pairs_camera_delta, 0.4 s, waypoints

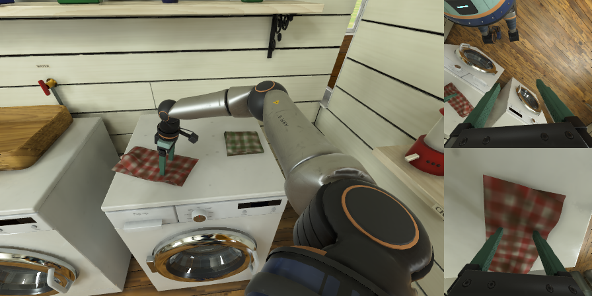R -201 60 709, -22 73 65, -19 62 -76, 66. L -357 143 109, 0 77 63, -63 49 -60, 80. Camera 1362, 0 -77 -63

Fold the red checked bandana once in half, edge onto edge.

R: position x=-63 y=+7 z=-4 rotation rx=+0.5 ry=+0.2 rz=-0.2 | L: position x=+0 y=+0 z=+1 rotation rx=+0.0 ry=+0.0 rz=+0.0
